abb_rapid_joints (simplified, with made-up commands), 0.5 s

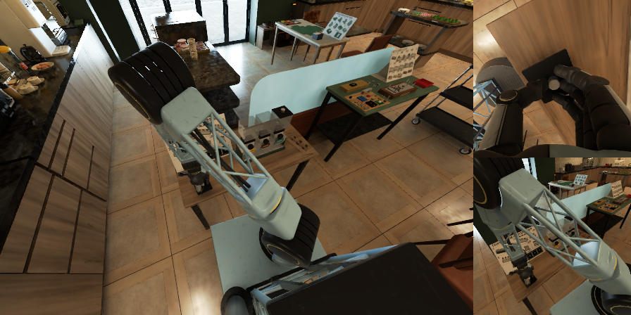R joints -42 43 -13 127 33 11 19, 499 253 57, 5 -2 -100, 95 -32 5, 19, tips 0 -18 175, 30 12 177, 0 24 179, -30 13 176. Torso joints 555. Base. Camera 11 182 937, 57 -18 -80, -30 -96 0
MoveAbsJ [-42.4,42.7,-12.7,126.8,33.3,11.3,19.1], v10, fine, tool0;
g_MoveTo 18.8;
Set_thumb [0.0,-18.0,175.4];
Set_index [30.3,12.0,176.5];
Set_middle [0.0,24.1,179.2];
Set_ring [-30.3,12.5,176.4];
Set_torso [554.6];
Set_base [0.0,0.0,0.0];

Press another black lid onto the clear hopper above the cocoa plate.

MoveAbsJ [-40.7,35.5,-17.7,129.3,29.1,16.6,17.1], v200, fine, tool0;
g_MoveTo 3.3;
Set_thumb [0.0,-13.4,173.8];
Set_index [30.3,11.7,176.4];
Set_middle [0.0,13.9,175.7];
Set_ring [-30.3,12.3,176.3];
